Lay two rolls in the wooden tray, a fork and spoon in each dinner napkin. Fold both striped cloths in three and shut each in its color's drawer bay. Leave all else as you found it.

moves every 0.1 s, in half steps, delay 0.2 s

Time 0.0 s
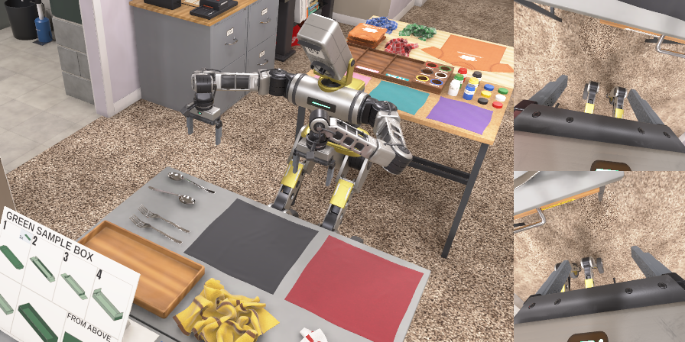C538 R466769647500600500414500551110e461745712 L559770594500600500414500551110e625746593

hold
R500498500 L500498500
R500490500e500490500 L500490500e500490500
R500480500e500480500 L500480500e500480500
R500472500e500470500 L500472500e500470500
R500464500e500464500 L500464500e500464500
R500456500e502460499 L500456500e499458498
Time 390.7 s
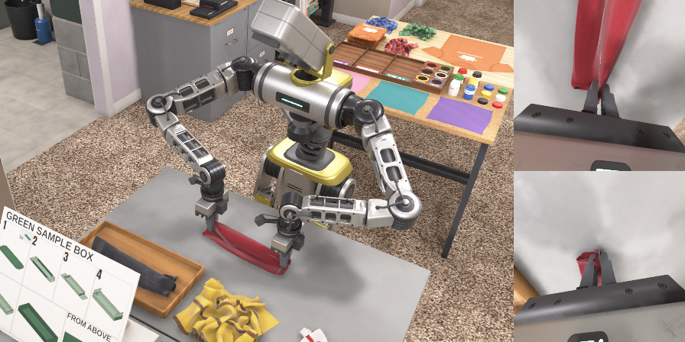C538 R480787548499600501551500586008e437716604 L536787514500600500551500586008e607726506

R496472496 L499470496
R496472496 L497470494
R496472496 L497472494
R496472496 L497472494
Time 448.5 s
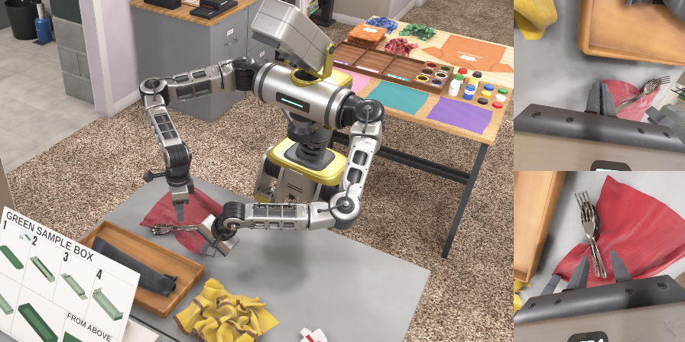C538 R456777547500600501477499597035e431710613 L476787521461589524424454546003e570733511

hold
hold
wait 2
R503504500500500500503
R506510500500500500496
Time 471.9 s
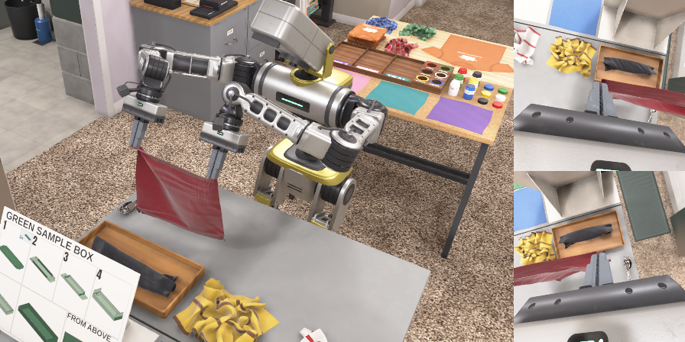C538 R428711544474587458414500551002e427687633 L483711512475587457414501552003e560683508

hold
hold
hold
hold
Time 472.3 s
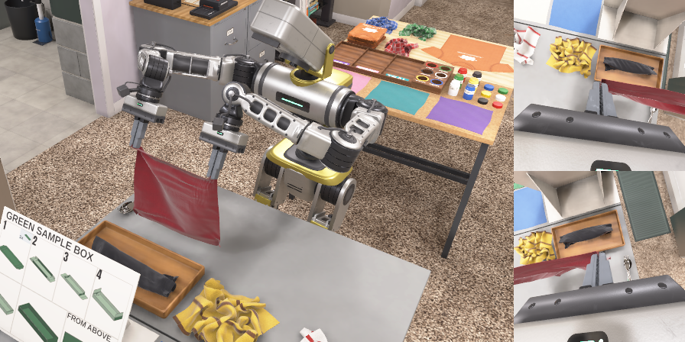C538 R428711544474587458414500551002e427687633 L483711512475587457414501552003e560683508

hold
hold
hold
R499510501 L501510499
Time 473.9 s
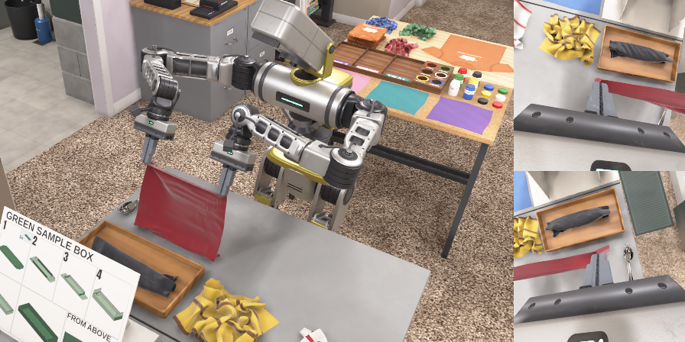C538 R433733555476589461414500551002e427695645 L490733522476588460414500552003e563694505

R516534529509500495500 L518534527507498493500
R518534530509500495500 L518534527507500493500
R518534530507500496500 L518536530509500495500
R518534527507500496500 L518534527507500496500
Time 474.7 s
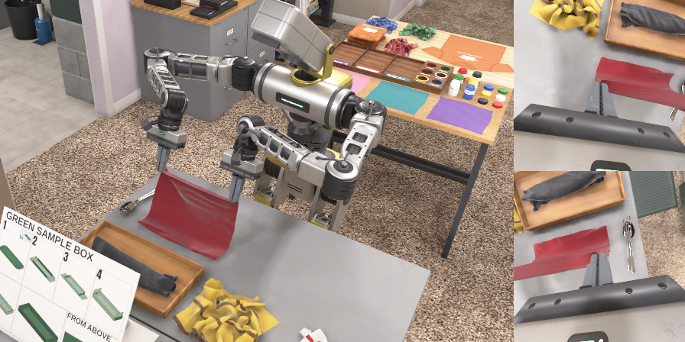C538 R441748568482594471414500551002e428700652 L497748535482594470414500551003e562704505

R516534529507500496500 L519536529506500495500
R516534532507500496500 L518534527507500496500
R518532530507500496500 L516534529509500495500
R518534530509500495500 L518534530509500495500
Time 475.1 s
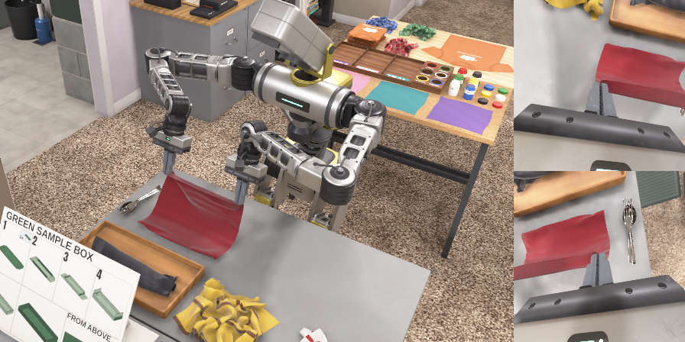C538 R445756574485596476414500551002e429701656 L501756541485596475414501551003e562709506

R516534532509500495500 L520534530507500496500
R518532530507500496500 L520534530507500496500
R518532530509500497500 L520534530507500496500
R518534530509500497500 L518534530509500495500
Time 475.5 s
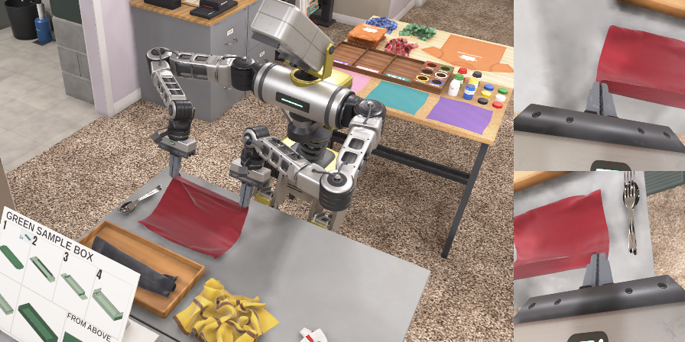C538 R449763581489598481414500551002e429702658 L505764548489597480414500551003e562714507

R518534530507500496500 L518534530509500495500
R518532530509500495500 L519534532506500495500
R518532530509500495500 L519532532507500496500e498518507
R518532530509500495500 L519530529509500495500
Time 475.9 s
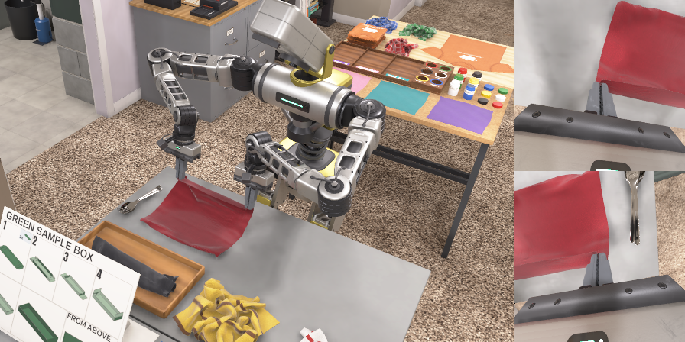C538 R453771588492599487414500551002e430704660 L509771555492599486414501551003e561720509

R519532532509500495500 L519532529509500495500
R520530533507500496500 L519532532509500495500
R520530533507500496500 L519532532509500495500
R520530533507500496500 L519530532507500496500
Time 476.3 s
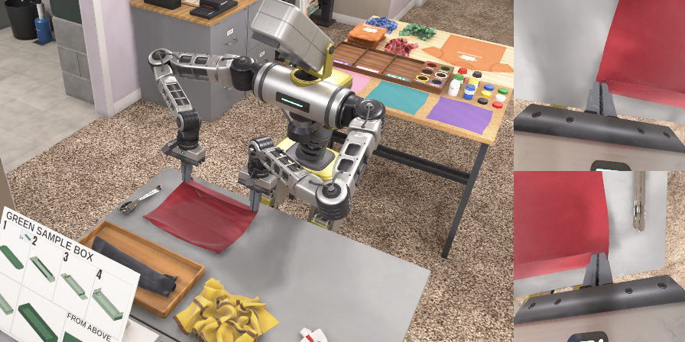C538 R457778595496600493414500551002e431705662 L513778562496600493414500552003e562725510

R520530533507500496500 L520530533507500496500
R522528535506500497500 L522528535504500496500
R522526535506500497500 L520524533503500497500
R516520529 L518520527504500499500
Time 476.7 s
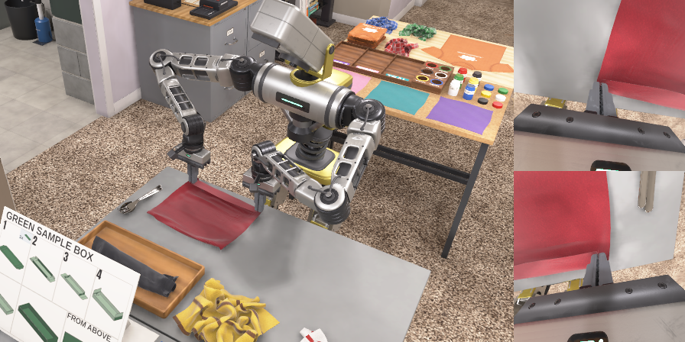C538 R462784602499600498414500551002e432707664 L518785569499600497414501552003e562731513

R511514520501502499500 L514514520504500499500
R507506510501500499500 L508508512
hold
hold
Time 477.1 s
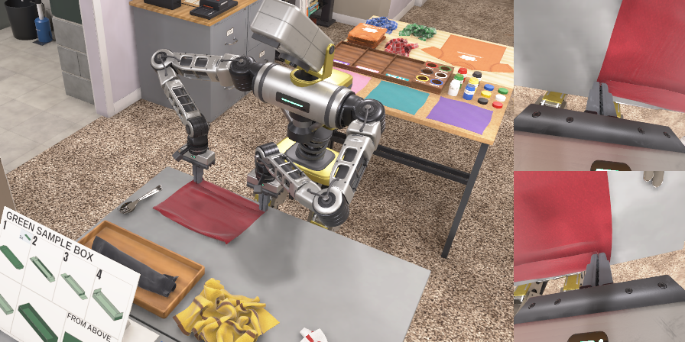C538 R465787607500600500414500551002e432707666 L521788574500600500414500552003e562734515

hold
hold
R496488498 L499486496
R495474494503500500500 L496470493501500499500
R495456491506502497500 L495452491504500496500e493472487
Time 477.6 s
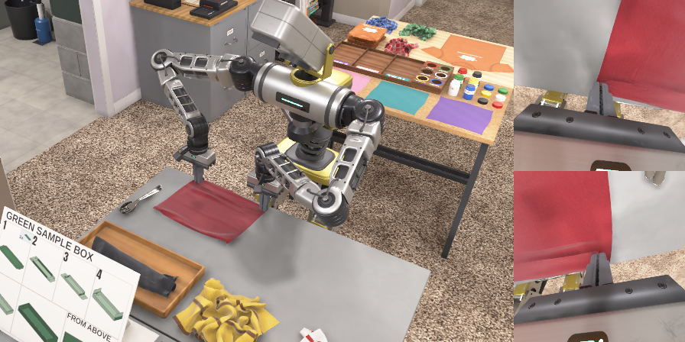C538 R464786606500600500414500551002e432707666 L521787573500600500414500552003e562733514

R493444490506500497500 L495440489504500496500e493466484
R493438490506500497500 L493434487504500496500e495466486
R493436490506500497500 L495434489507500496500
R492436488507500496500 L495436489507500496500
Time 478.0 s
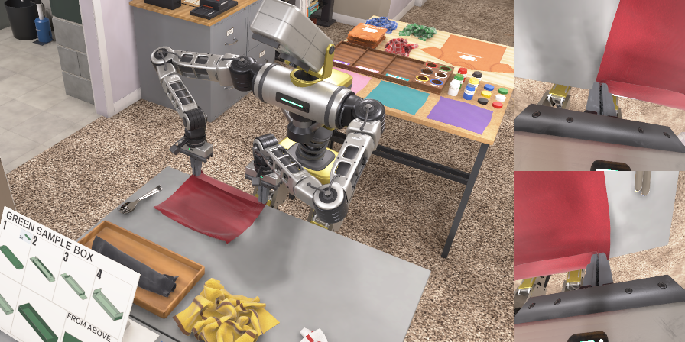C538 R463775604502600504414500551002e432704666 L519774571503600503414501552003e561727512

R492436488507500496500 L496436490504500496500e492452486
R493434490506500497500 L496434490504500496500e491438484
R495434491506500497500 L495434491506500495500e492446488
R493434493506500497500e495480486 L495436491504500496500e495452491
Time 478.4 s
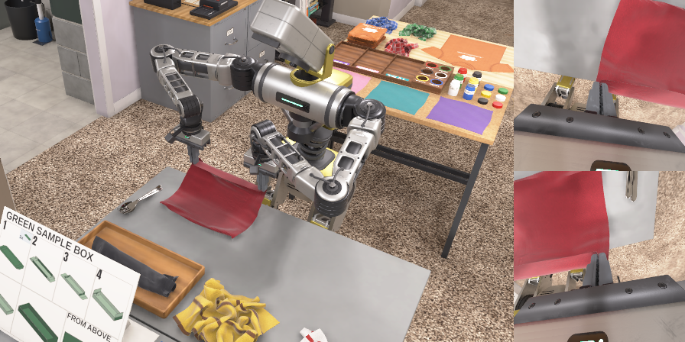C538 R462760602505600508414500551002e431701664 L518760569505600508414500552003e559717509

R495434494506500497500 L495436494504500496500e495440491
R496434496506500497500 L496434496e497442491
R496436496 L496434496503500497500e497454497
R496434496504500499500 L497434494503500497500
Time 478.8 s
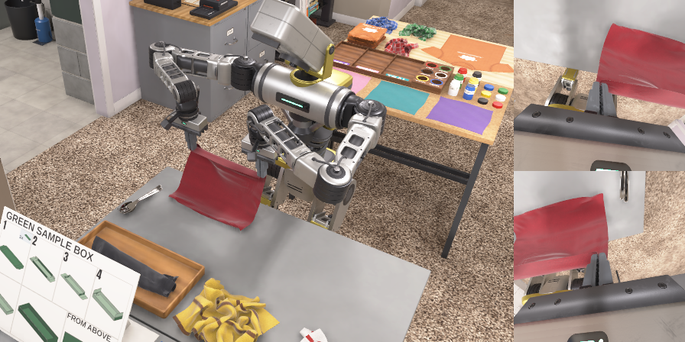C538 R461745601507599512414500551002e430698661 L517745568507599511414501552003e558705507

R499434496 L499434496
R499434496501500499500 L499434496501500499500e504440499
R497434497501500499500 L497434497504500499500e511424500
R497434497503500500500 L497434497e513428505
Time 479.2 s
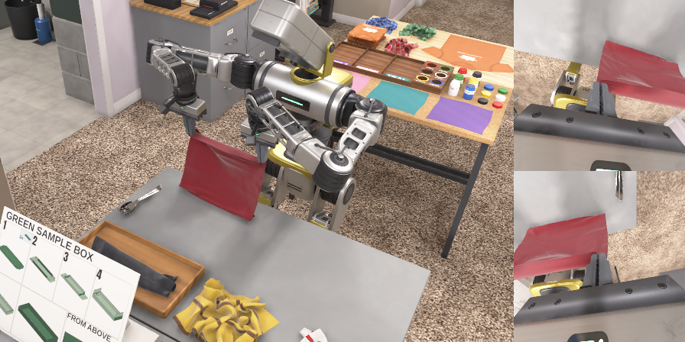C538 R460730600508599514414500551002e429693657 L516730567509599513414501552003e558694507

R497436497503500500500 L499434499
R499448499 L499446499
R500464500e502478493 L500464500e504466507
R500482500e503482500 L500482500
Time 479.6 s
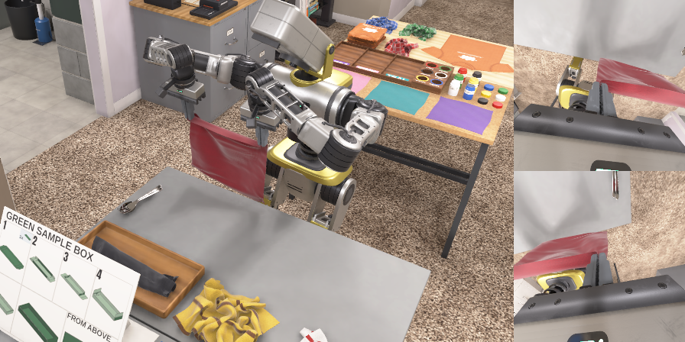C538 R460717599508599515414500551002e428689652 L516717566509599514414500552003e559682508

hold
hold
hold
hold
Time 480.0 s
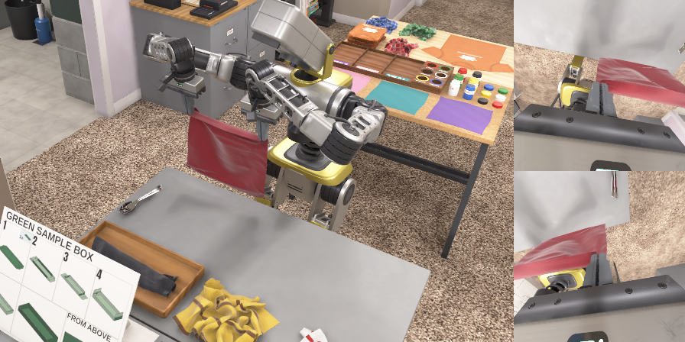C538 R460714599508599515414499551002e429687652 L516714566509599514414500552003e560679509

hold
hold
hold
hold
